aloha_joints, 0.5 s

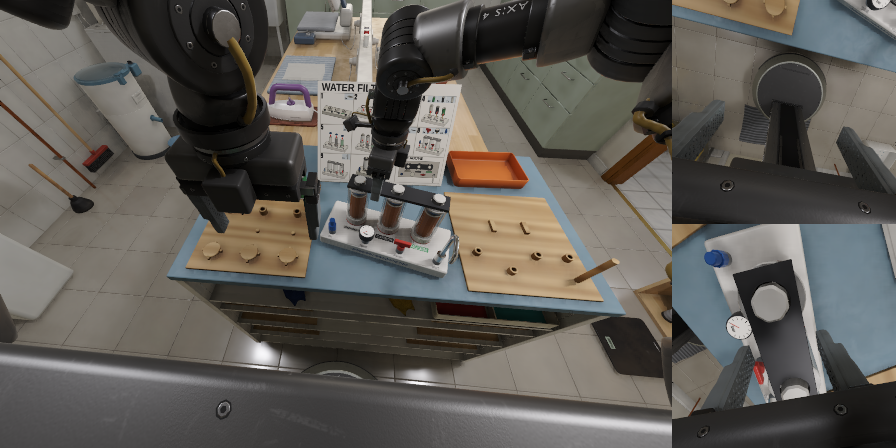R joints 117 3 -120 89 -62 27 -80, 544 -60 1062, 0 0 -100, 97 -26 0, 61. L joints 134 20 -82 138 -70 44 -141, 297 110 1220, 0 0 -100, 0 -100 0, 110. Torso joints 780. Camera 124 6 1467, 59 5 -80, 9 -100 0
[2.336, 0.352, -1.430, 2.402, -1.214, 0.759, -2.464, 1.00, 2.039, 0.057, -2.097, 1.557, -1.079, 0.473, -1.390, 0.55, 0.780]

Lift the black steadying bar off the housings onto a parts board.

[2.336, 0.352, -1.430, 2.402, -1.214, 0.759, -2.464, 1.00, 2.032, 0.057, -2.099, 1.558, -1.076, 0.465, -1.389, 0.19, 0.780]
